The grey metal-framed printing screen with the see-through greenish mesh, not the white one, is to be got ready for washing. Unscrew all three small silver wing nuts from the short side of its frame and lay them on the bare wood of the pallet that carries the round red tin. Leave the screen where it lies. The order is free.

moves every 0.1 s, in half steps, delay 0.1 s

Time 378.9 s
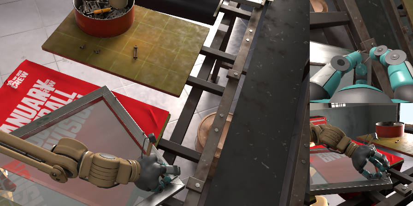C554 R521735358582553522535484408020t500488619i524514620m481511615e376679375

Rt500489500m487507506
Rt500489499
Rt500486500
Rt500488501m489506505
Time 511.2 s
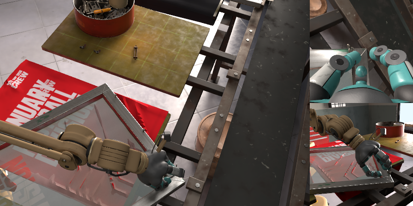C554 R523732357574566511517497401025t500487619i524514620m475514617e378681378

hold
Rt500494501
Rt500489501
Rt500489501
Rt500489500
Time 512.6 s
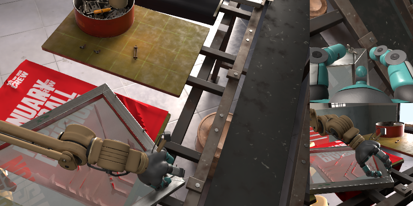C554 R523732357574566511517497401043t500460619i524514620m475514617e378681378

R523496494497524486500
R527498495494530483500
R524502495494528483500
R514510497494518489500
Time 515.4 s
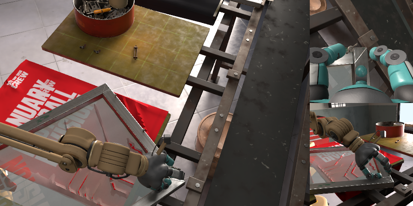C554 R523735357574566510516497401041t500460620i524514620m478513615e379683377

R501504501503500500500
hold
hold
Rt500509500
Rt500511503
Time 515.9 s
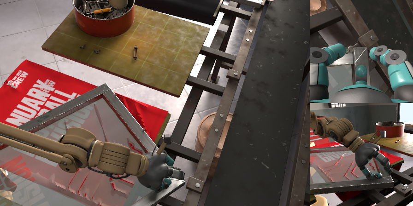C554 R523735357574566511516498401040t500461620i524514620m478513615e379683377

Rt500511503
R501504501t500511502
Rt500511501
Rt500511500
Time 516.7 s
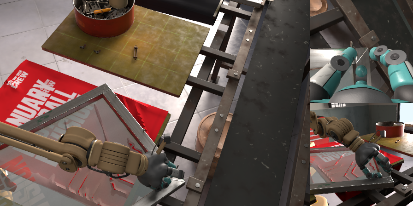C554 R523735357574566511516498401026t500483623i524514620m478513615e379683378

Rt500516491
Rt500499500
R501502499t500491503
R501492499t500490505
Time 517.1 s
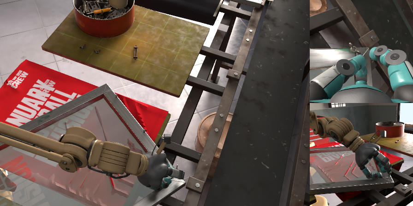C554 R523735357574566511516498401017t500495616i524514620m479512615e379683378

R501482499t500491504
R501484499
R500492500t500497502
hold
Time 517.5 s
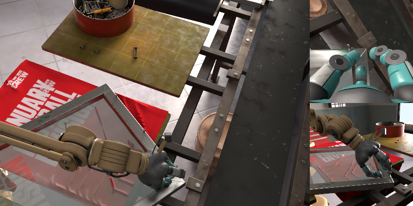C554 R524732357574566511516498401026t500485620i524514620m475514617e379682377

Rt500501500
Rt500495500
Rt500489501
Rt500489501
Rt500489500
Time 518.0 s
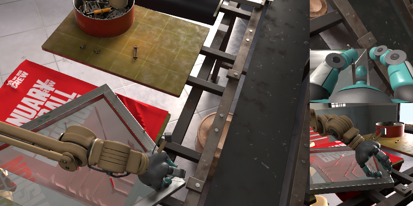C554 R524732357574566511516498401031t500478621i524514620m475514617e379682377

Rt500489498
Rt500489498
Rt500487499
Rt500491500
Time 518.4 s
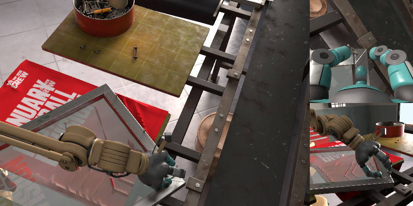C554 R524732357574566511516498401040t500465619i524514620m475514617e379682377

hold
hold
hold
R500494500
R501490501
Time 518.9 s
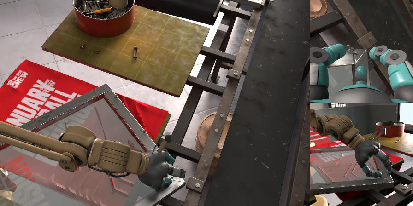C554 R524732357574566511516498401043t500460620i524514620m475514617e379682377

R511496503500502494500
R523506505501504487500
R528508508501504484500
R527502509501502484500
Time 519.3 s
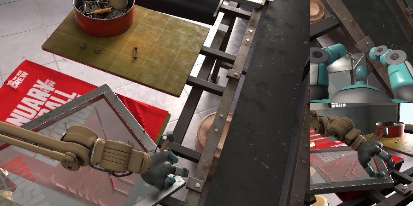C554 R528732358579561510514498401043t500460620i524514620m475514617e380685378

R523498519501502490500
R516498527
R506500525
R496498516
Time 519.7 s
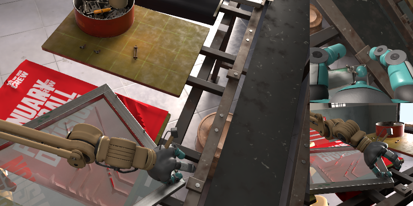C554 R531733362582557510513498401044t500460620i524514620m474515617e381688380

R492498514
R492498514m501499500
R492498514
R492498514m502499500
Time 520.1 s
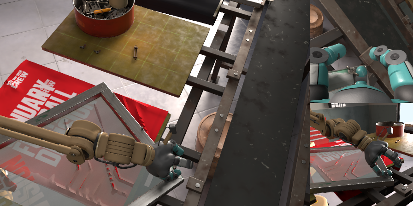C554 R530732365582557510513498401044t500460620i524514620m474515618e380684381

R493498510
hold
hold
hold
R499498501m502499500
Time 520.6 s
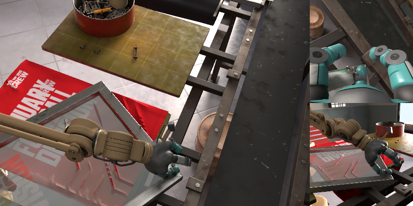C554 R529732366582557510513498401044t500460620i524514620m475515618e380683382

R499494501m503498500
R499488501
R500482500
R500478500
R499482501
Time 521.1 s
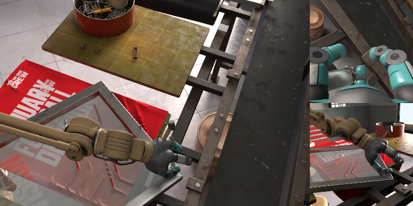C554 R529730366582557510513498401043t500460620i524514620m476514619e380682382

Rm503498499
hold
hold
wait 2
R500498497
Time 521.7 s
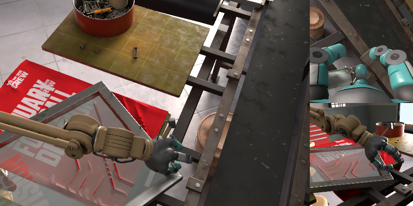C554 R529728366582557510513498401040t500460620i524514620m479512618e379682382

hold
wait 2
Rm504498501
Rm491505502
Rm492505501
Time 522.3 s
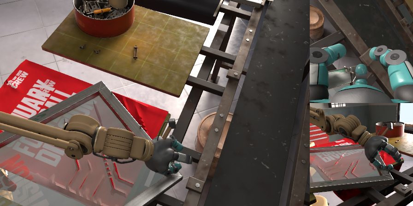C554 R529728366582557510513498401040t500460620i524514620m480512619e379682382

Rm493504500
Rm493504501
Rm495503501
hold
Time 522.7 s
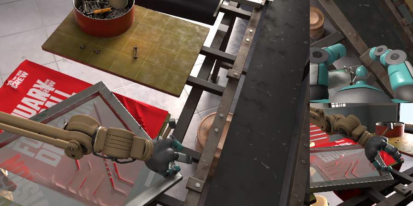C554 R529728366582557510513498401047t500460620i524514620m471517620e379682382

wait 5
R499500501
hold
R499498501
hold
Rm503499500
hold
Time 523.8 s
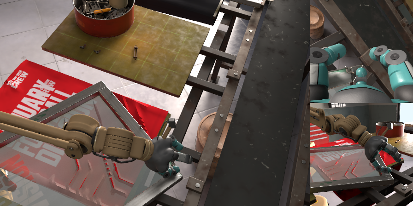C554 R529728366582557510513498401047t500460620i524514620m470517620e379681382

hold
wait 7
R496502487494506500500
R494508475490512502500
R492514470486516503500
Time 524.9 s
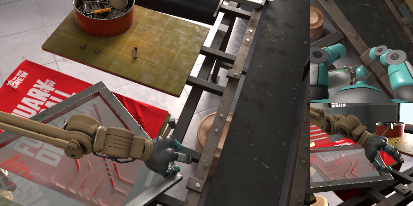C554 R529729365582557508512496401046t500460620i524514620m471517620e379681382

R492520473487514504500
R494520483492510503500
R497518492
R499514499
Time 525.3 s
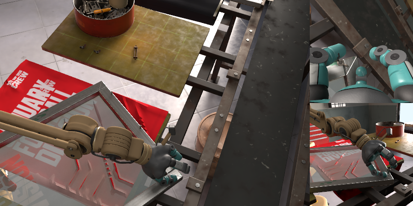C554 R528732360581559495503489401046t500460620i524514620m471517620e379681383

R499510501500498500500
R499508501500486500500m499501500
R497506500500476500500t500500499m497502500
R497506500500470500500m494503501
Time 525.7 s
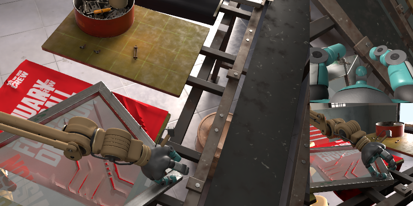C554 R527734360581559500508488401044t500460620i524514620m474515619e379681381

R494506500500468500500m492505502
R496504499500466500500m489506503
R496504499501468499500t500501501m487508504
R496504499501468499500m486508504
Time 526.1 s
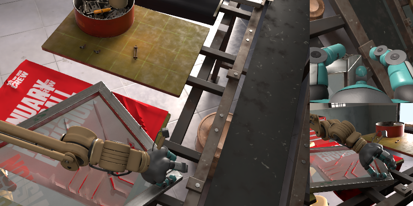C554 R526734361578560517530488405045t500459619i524514620m474515618e380685377

R497504497501470499500t500502501m486508504
R499506496501480499500t500503501m486508504
R500504497t500503500m486508503
R501500499503500500500t500503499
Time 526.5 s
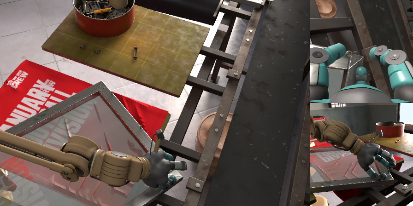C554 R525734361575559529544488411046t500460621i524514620m471517620e380690374

R503496497503508500500t500501498m488507503
R497496497503518506500t500500497m491505502
R489500500502528510500t500498497m495503501
R483502503503532511500t500497498m500500499
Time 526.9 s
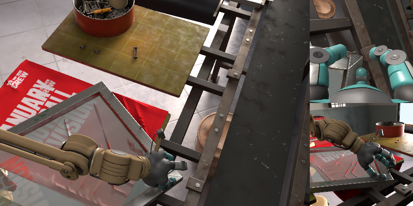C554 R525733360576561523537490408049t500462619i524514620m466520622e379684376

R482504505503532511500t500498501
R490508502503520508500m499500500
R497512503
R501512501501502501500t500501501
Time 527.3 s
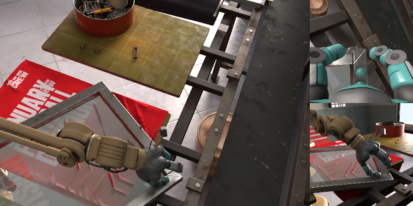C554 R522733360575566511521493402048t500459619i524514620m469518620e377678379

hold
hold
hold
R501498504
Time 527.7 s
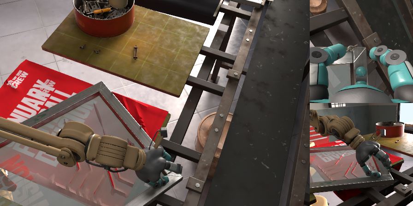C554 R522734360574566510520492402046t500460619i524514620m471517620e378679379

R503492506
R504494501m496503501
R504498499m498501500
R503506497
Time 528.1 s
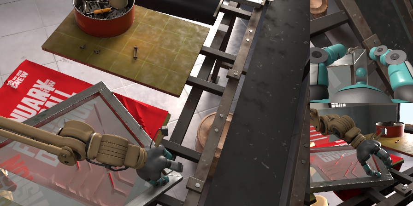C554 R522733361574566510520493402049t500460619i524514620m467519621e378679379

R501512499
hold
R501508501
hold
hold
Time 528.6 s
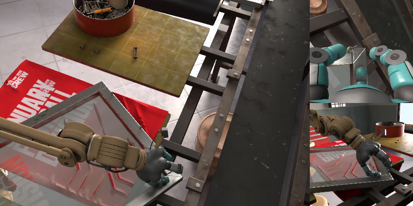C554 R522734360574566510520493402047t500460619i524514620m471517619e378679379

Rt500508500
R504506501t500511503
Rt500511503
Rt500511502
Rt500511501
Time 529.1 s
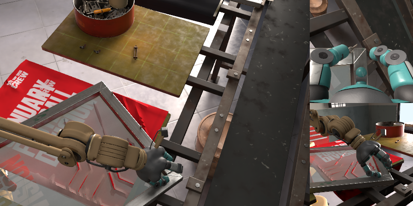C554 R522734360574566510520493402042t500467622i524514620m470517619e378679379

R503506500t500511500
Rt500511499
Rt500511498
Rt500514495
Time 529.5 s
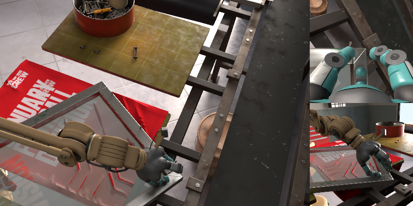C554 R522734361574566510520493402035t500477624i524514620m470517619e378679379

Rt500521490
Rt500522485
Rt500509494
Rt500495501
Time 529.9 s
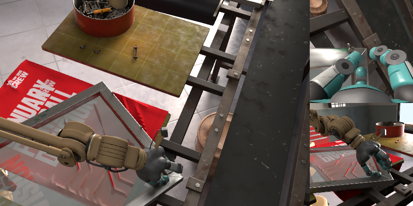C554 R522734360574566510520493402021t500498614i524514620m471517619e378679379

R504496501
R504484501t500490505
R503484500
Rt500496502m499501500
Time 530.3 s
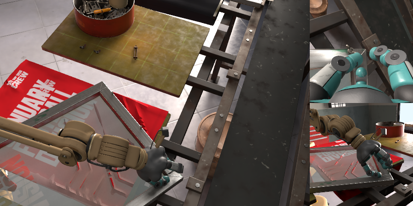C554 R523732360574566510520493402029t500489618i524514620m468519620e378679379

hold
hold
Rt500489501m502499500
Rm503498500
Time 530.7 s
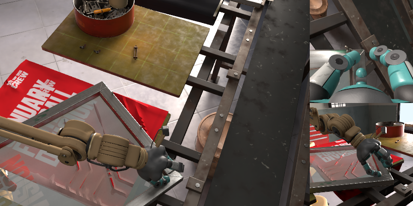C554 R523732360574566511520493402031t500487619i524514620m467519620e378679379

Rt500489500
Rt500489499m503498500
Rt500487499m502499499
Rt500485500
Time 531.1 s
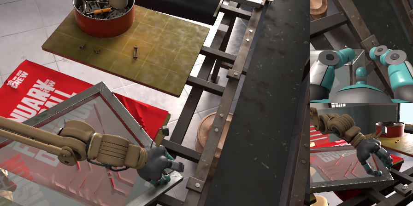C554 R523732360574566511520493402038t500473619i524514620m470517620e378679379

hold
hold
hold
hold
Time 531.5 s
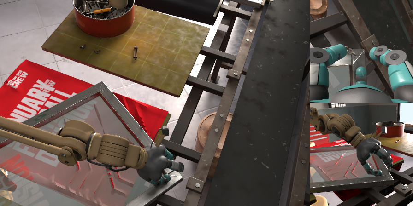C554 R523732360574566511520493402046t500461620i524514620m471517619e378679379

hold
R510498498500508494500
R520498497498518490500
R524500495496522487500
R523502494496520487500
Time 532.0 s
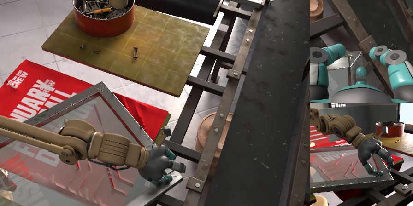C554 R525731360577563506514492401046t500460620i524514620m471517619e378679380

R515508495497514492500
R506514500
R499514501
R497510500500496500500
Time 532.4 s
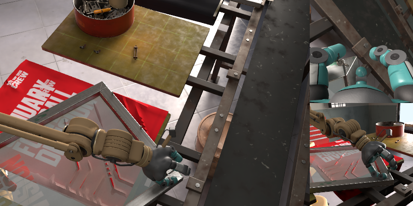C554 R528733359581559497503490401046t500460620i524514620m471517619e379682382

R497506500500484500500m498501502
R496506501501470501500m496502503
R494506500501462501500m494504503
R494504500500458500500m491505503
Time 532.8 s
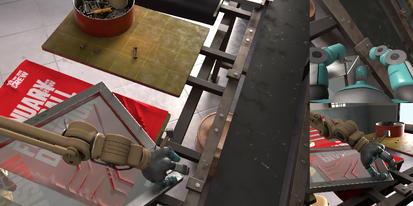C554 R527734360580559508517490402044t500460620i524514620m474515619e380684379

R494504500501458499500m488507503
R494504497501462499500t500501500
R497504497501476499500
R500504497m489506502
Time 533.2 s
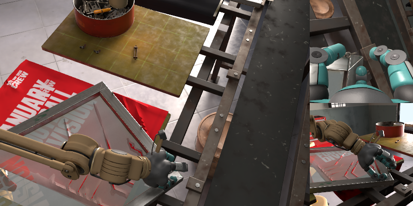C554 R526734360575559528543489410046t500459620i524514620m473516620e381691374

R501498496501500499500t500502499m490506501
R501494496503508500500t500502499
R496494499503518506500
R489496500502528510500m495503500
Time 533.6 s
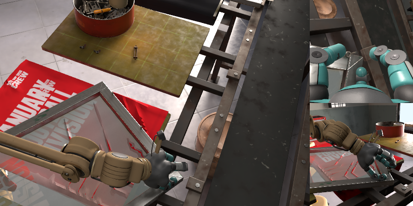C554 R526733360576559528542490410048t500460619i524514620m469518620e380690374

R484500502502532513500m499501500
R483502503503532511500t500499500m504498500
R489508500503520508500m508495500
R494510500t500499501m508496500
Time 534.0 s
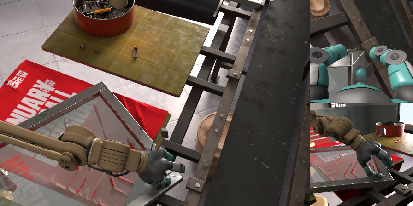C554 R523733360575565513522494403048t500461619i524514620m468519620e378680378

R500510500m508495500
Rm505497499
Rm501500500
Rt500499500m494503500
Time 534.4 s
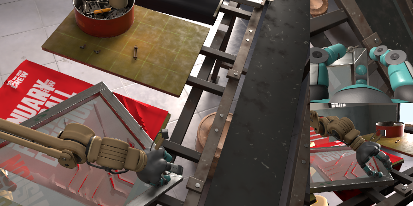C554 R522735360574566511519495402041t500460620i524514620m477513619e378680379

R500498500501502499500m493504500
R501494499510510501500m493504500
R501494496517514502500t500500499m493504500
R500496497513510501500t500501500m491505501
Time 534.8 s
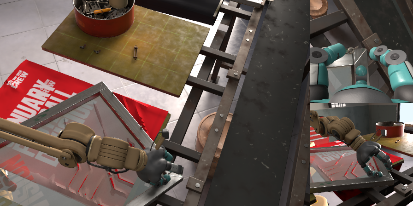C554 R523734360574566511515499401045t500459620i524514620m474515618e378680379

R494500500m489506502
R496508501m488507504
R499514501m490506504
R501516501m492505504
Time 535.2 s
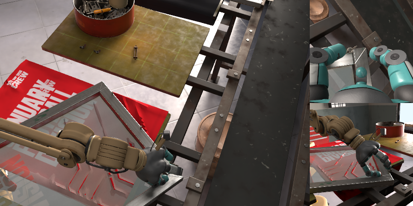C554 R522734360575566511512502401045t500460620i524514620m473516617e378679379

Rm492504504
R504512501
Rm489506504
Rt500509500m487507504
Rt500511503m486508504
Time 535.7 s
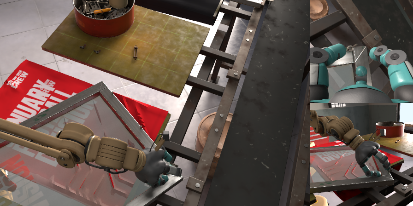C554 R521734359574566510512502401043t500460620i524514620m475515618e378679379

Rt500511503
R504512501504502499500t500511502m486508504
Rt500511501m486508504
R506514500t500511500
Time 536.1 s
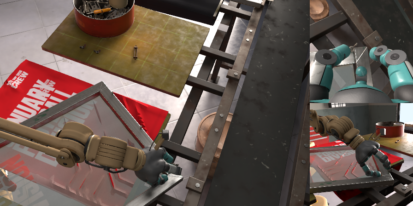C554 R521734360574566511512503401038t500470624i524514620m473515619e378679379

R506514500501500499500t500511499
Rt500512497
Rt500519492
Rt500525484
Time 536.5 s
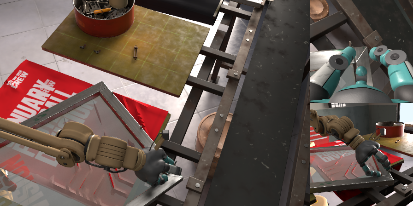C554 R521734360574566510512502401031t500480624i524514620m473516619e378679379

Rt500515491
Rt500499499
Rt500492504
R506510500t500490505
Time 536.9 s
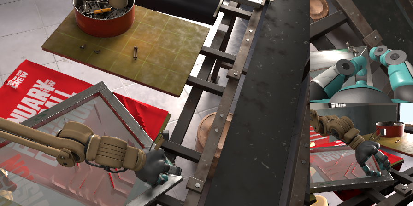C554 R521734360574567510512502401021t500496615i524514620m474515619e378679379

R506500500t500493504
R506490500
R504492499
R501496499m490506502
